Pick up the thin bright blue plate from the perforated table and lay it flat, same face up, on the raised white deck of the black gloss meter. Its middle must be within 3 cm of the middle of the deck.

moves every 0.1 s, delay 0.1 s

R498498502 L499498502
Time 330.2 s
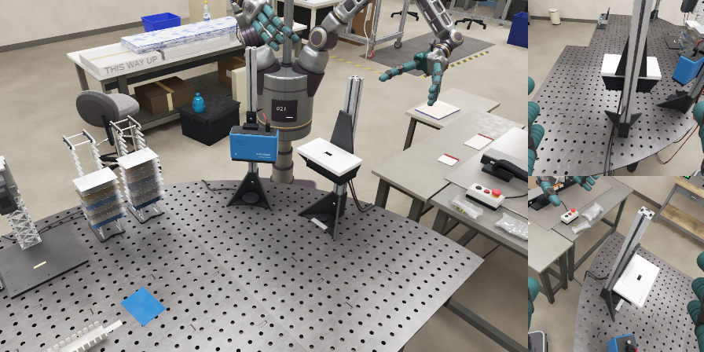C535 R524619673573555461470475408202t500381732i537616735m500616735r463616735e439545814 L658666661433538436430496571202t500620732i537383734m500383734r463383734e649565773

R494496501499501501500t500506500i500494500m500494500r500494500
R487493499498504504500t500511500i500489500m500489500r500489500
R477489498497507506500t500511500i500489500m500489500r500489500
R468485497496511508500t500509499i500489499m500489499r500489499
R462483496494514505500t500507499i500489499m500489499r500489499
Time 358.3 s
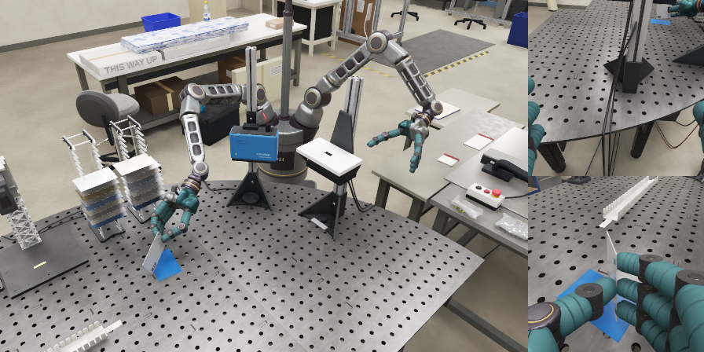C535 R396791552464537414408500539000t500487730i537511733m500511733r463511733e405708725 L658754661433538436430496571202t500620732i537383734m500383734r463383734e649652773

R516498519503496499500
R521498523503495499500
R524497525503494499500
R524498525503494498500
R524497525504494498500
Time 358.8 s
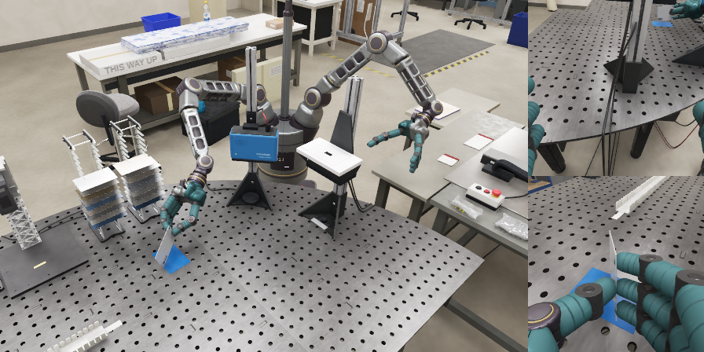C535 R405790562470539413405500532000t500487731i537510733m500511733r463511733e401702732 L658754661433538436430496571202t500620732i537383734m500383734r463383734e649652773

R523497526504494499500
R523498526504494499500
R524498525504494499500
R524497525504493498500
R523497525504493498500
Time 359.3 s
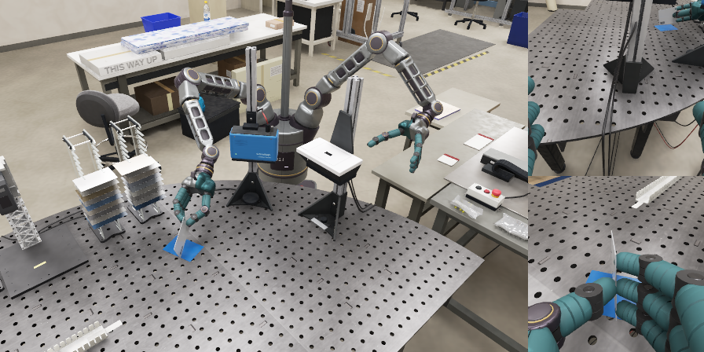C535 R418788575480543412403499522000t500487731i537510733m500511733r463511733e399693740 L658754661433537436430496571202t500620732i537383734m500383734r463383734e649652773

R521498523504494499500e498488512
R519498520503495499500e499490509
R511493512e503489506
R504487503e507487503
R499478499502499501500e512482502
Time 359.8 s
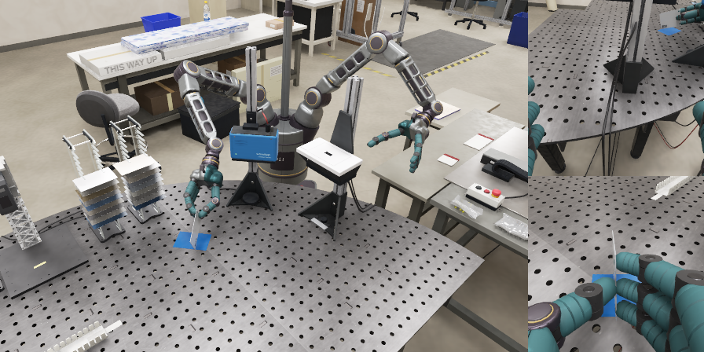C535 R429787586488546412401500514000t500487731i537510733m500511733r463511733e397686747 L658754661433537436430496571202t500620732i537383734m500383734r463383734e649652773

R497470500501499504500
R493469504501500510500
R490472508501500515500
R488474509501500519500
R487475509501500520500
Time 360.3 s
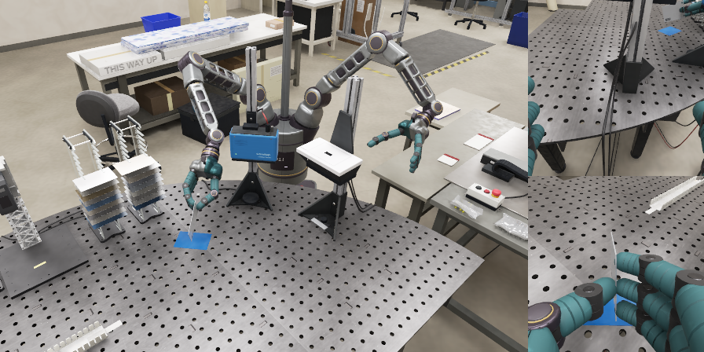C535 R427774587483545412402487512000t500487731i537511734m500511733r463510733e405674750 L658754661433538436430496571202t500620732i537383734m500383734r463383734e649652773

R488475509501501520500
R487475509501501519500
R487475509501501519500
R487476510501501520500
R487475509500501520500e508494499
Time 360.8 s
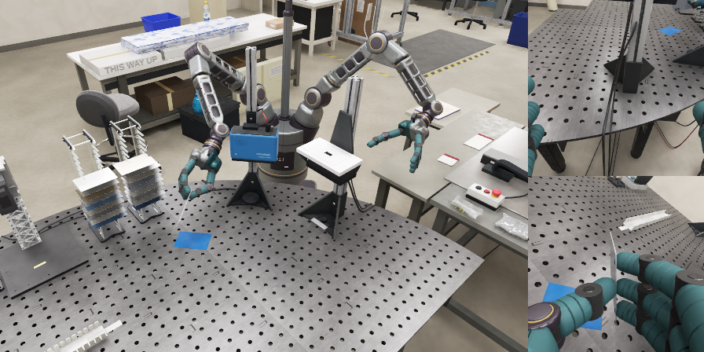C535 R420762591469537413413453511000t500487731i537511734m500511733r463510733e414664752 L658754661433538436430496571202t500620732i537383734m500383734r463383734e649652773

R487476509500501520500
R486477510500502519500i500487494m500487494r500488495
R487476509500502519500
R487476509500503519500
R487477509500503519500
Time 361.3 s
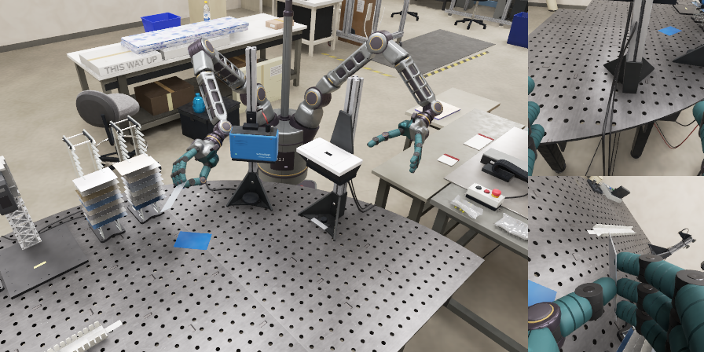C535 R413749595457524413435425512000t500487731i537511734m500511733r463511733e418660753 L658754661433538436430496571202t500620732i537383734m500383734r463383734e649652773

R486477510500503520500
R486476510499503520500
R486477509499503519500
R486477509499503519500
R486479510500503519500
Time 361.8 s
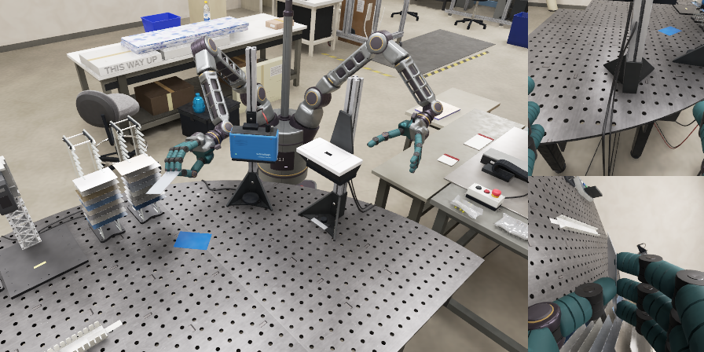C535 R406737600448507415466407514000t500487731i537511734m500511733r463511733e422657753 L658754661433538436430496571202t500620732i537383734m500383734r463383734e649652773

R485482512500503519500
R483487514499504518500
R481493515499504517500e494511489
R483498513500504515500e493512489
R486498511500504511500
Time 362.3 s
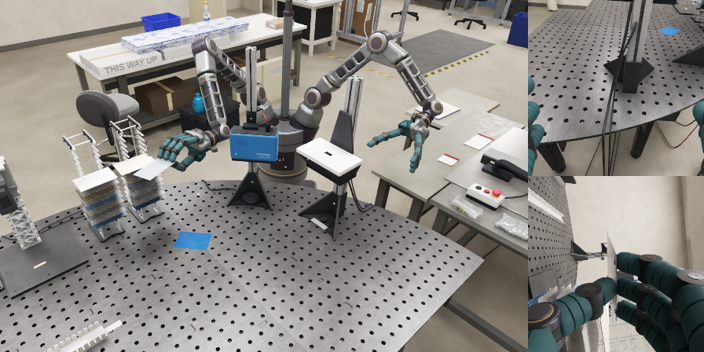C535 R398729606445489417499401514000t500487731i537511734m500511733r463511733e422658752 L658754661433538436430496571202t500620732i537383734m500383734r463383734e649652773

R493498507499502506500
hold
hold
hold
R494499506500505500500
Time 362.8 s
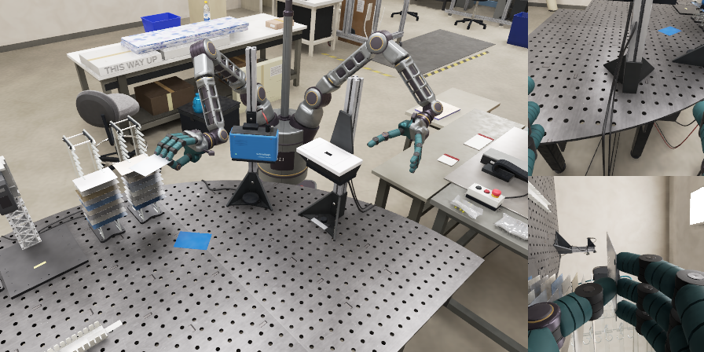C535 R394728609444483419510402514000t500487731i537511734m500511733r463511733e420660751 L658754661433538436430496571202t500620732i537383734m500383734r463383734e649652773

R488499513500509500500
R485499517500511499500
R483499518500511499500
R484499517500509499500
R485499516500506500500
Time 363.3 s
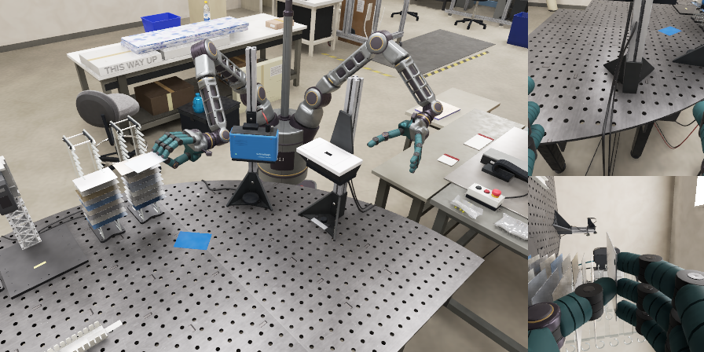C535 R389729615433484427511401512000t500487731i537511734m500511733r463511733e422660749 L658754661433538436430496571202t500620732i537383734m500383734r463383734e649652773

R486498516500505500500
R487498515500505500500
R489499513500505499500
R491500510501504498500
R494501507503502496500
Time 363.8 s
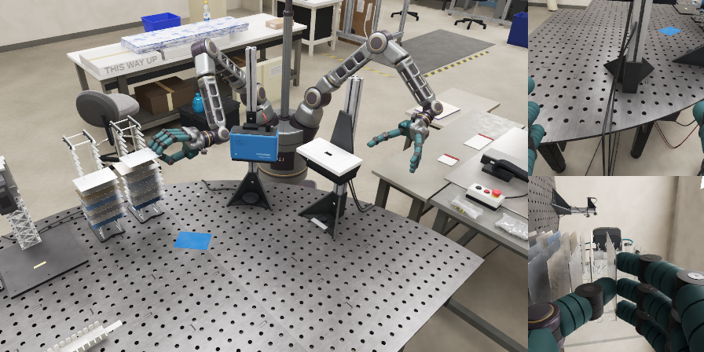C535 R382729622427485434511401510000t500487731i537511734m500511733r463511733e422659751 L658754661433538436430496571202t500620732i537383734m500383734r463383734e649652773

R497500504504501495500
R499500502504500495500
R500500501504500495500
R499500501
R499500501501500498500
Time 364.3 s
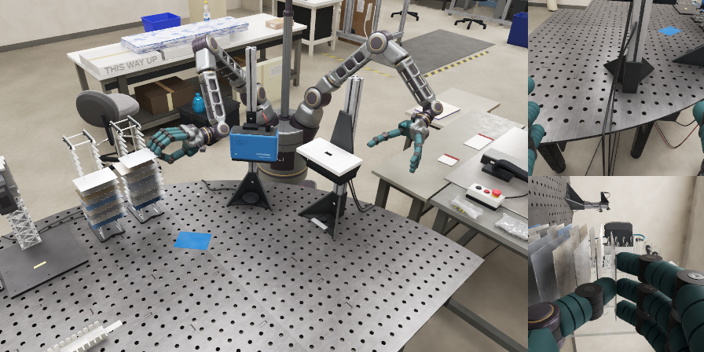C535 R381730624425494434504400504000t500487731i537511734m500511733r463511733e423655756 L658754661433538436430496571202t500620732i537383734m500383734r463383734e649652773

R499500501
hold
Rt500514494i500490495m500490495r500491496
Rt500505498i500496499m500497499r500497499
Rt500499500i500501500m500501500r500501500
Rt500499500i500501500m500501500r500501500
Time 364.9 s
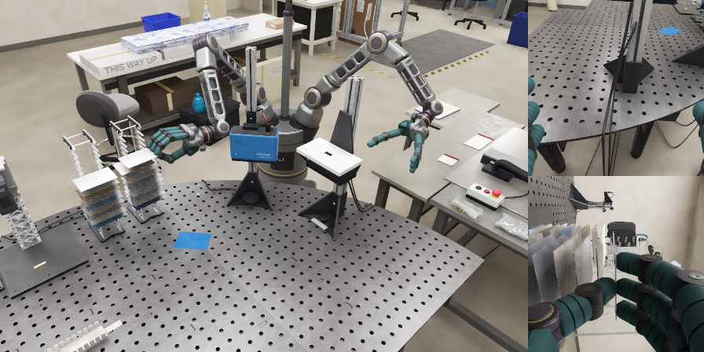C535 R381730624425496434503400503000t500487731i537511734m500511734r463511733e423654756 L658754661433538436430496571202t500620732i537383734m500383734r463383734e649652773

Rt500498500i500502500m500502500r500502500
Rt500498500i500502500m500502500r500502500
Rt500494500i500506500m500506500r500506500
Rt500491500i500510500m500509500r500510500
Ri500508500r500508500
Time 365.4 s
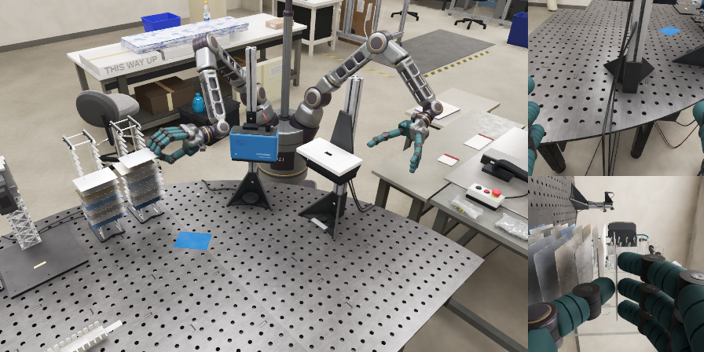C535 R381730623425496434503400503003t500483731i537515734m500515734r463515734e423654756 L658754661433538436430496571202t500620732i537383734m500383734r463383734e649652773

Rt500494501r500505501
hold
hold
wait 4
R504499505
R509499510
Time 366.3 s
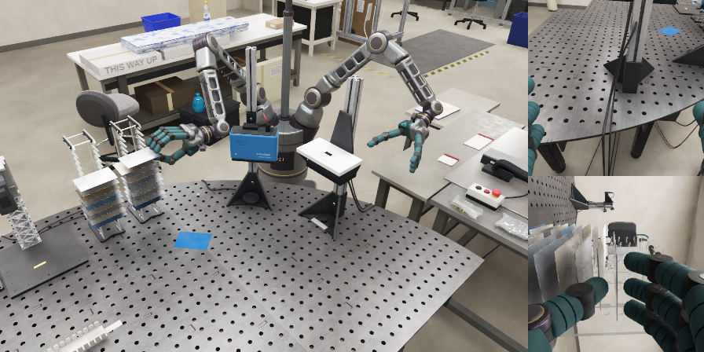C535 R381730624425496434503400503019t500475732i537523734m500523734r463523735e423654756 L658754661433538436430496571202t500620732i537383734m500383734r463383734e649652773

R515498515
R518498516500500499500
R521500511500498493500
R521503503501497487500
R521504498501496483500
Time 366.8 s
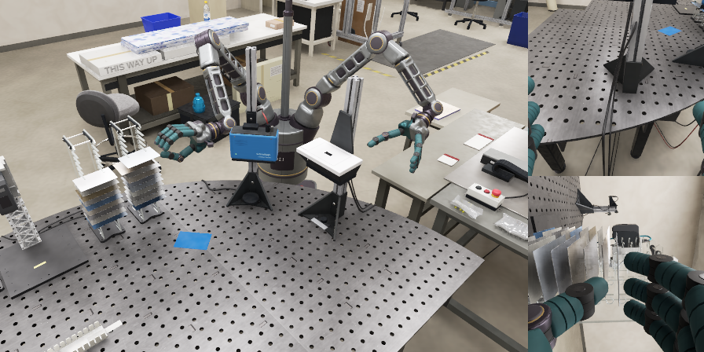C535 R390731629426501432496400503019t500475732i537523734m500523734r463523735e425651760 L658754661433538436430496571202t500620732i537383734m500383734r463383734e649652773

R521505496501495481500
R520505496501494480500
R520505497501494480500
R520504497501494480500
R520505495502494480500
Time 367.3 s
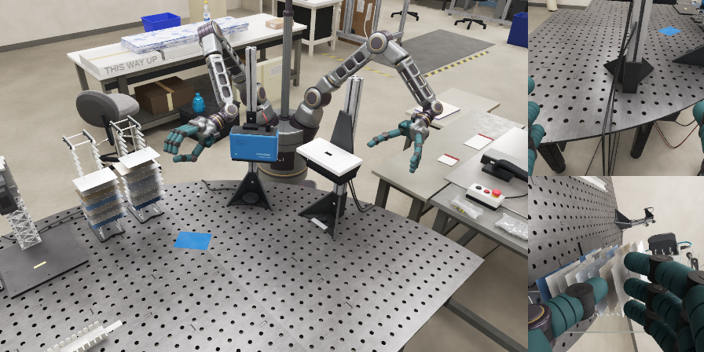C535 R402736627437525427463407500020t500475732i537523734m500523734r463523735e428644772 L658754661433537436430496571202t500620732i537383734m500383734r463383734e649652773

R519508491503495480500
R517512485504497480500
R514518475505499481500e493509486
R513523467507501482500
R512527463508503483500
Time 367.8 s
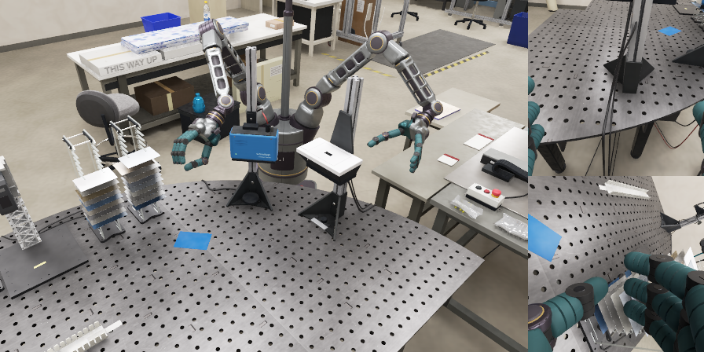C535 R412744618453550427434425492020t500475732i537523734m500523734r463523735e429642775 L658754661433538436430496571202t500620732i537383734m500383734r463383734e649652773

R514526461508503483500
R513527463508503483500
R511527463507503483500
R508528465507504483500
R504529467506506484500
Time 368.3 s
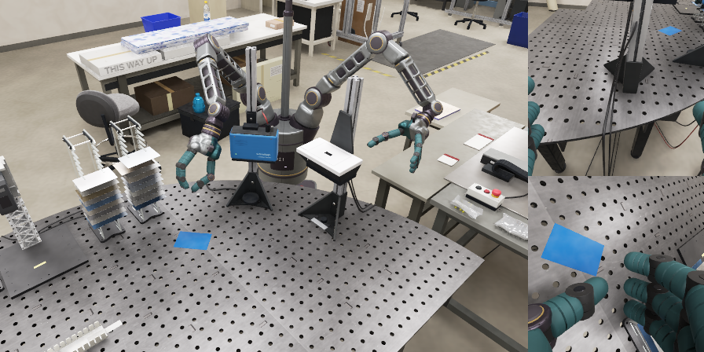C535 R420760598467574441413452487020t500475732i537523734m500523734r463523735e425655754 L658754661433538436430496571202t500620732i537383734m500383734r463383734e649652773

R500530470505508485500
R497531472505509485500
R496532473505509485500
R496532473505509486500
R496532474505510487500
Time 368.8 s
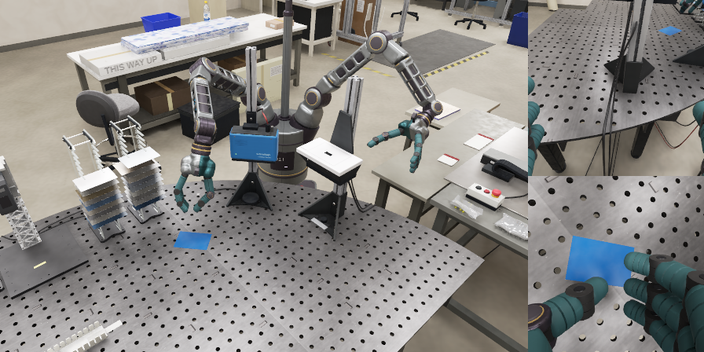C535 R422777582483589458402480497020t500475732i537523734m500523734r463523735e421677731 L658754661433538436430496571202t500620732i537383734m500383734r463383734e649652773

R497530474504510487500
R498525479503508489500
R498519484502506493500
R499509492500503497500
hold
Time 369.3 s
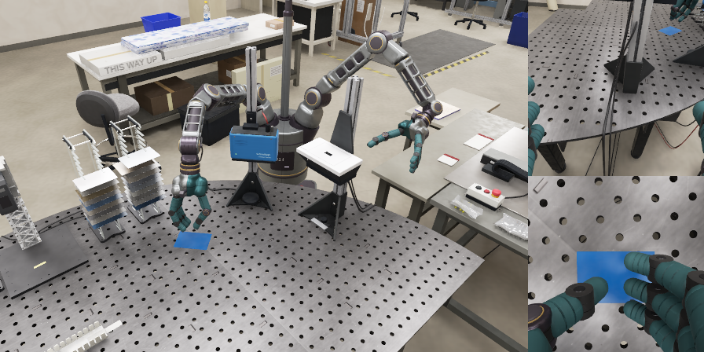C535 R421791571497595469401501511020t500475732i537523734m500523734r463523735e427704712 L658754661433538436430496571202t500620732i537383734m500383734r463383734e648652773

R498497501
hold
Rt500499500i500501501m500501501r500501500
Rt500488504i500518505m500512504r500518505
Rt500465508i500554509m500540508r500554509
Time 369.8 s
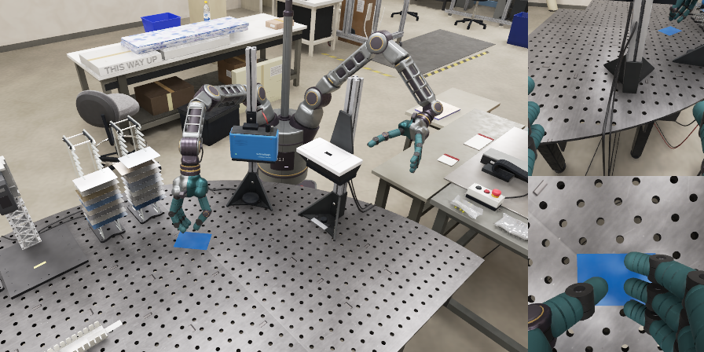C535 R421792571497595468401500511021t500474732i537524735m500524735r463524735e427705711 L658754661433538436430496571202t500620732i537383734m500383734r463383734e649652773

Rt500428506i500598497m500568505r500598497
Rt500423498i500608477m500572497r500608477
Rt500438492i500586466m500557492r500575474
Ri500547473r500537480
Rt500487496i500519485r500520485
